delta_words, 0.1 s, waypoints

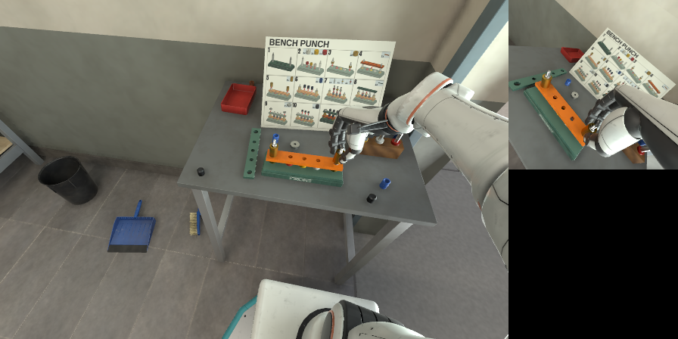R 246 492 459, -3 100 1, -15 -1 99, 15, tips 21 47 177, 34 83 178, 8 83 177, -15 61 79, -31 59 72. Base. Camera 597, 0 78 63, 100 0 0

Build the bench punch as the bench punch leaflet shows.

R down 5 tipaway 0 close 14t502513496i498492497m500495498r500501500l501500500 B500500500
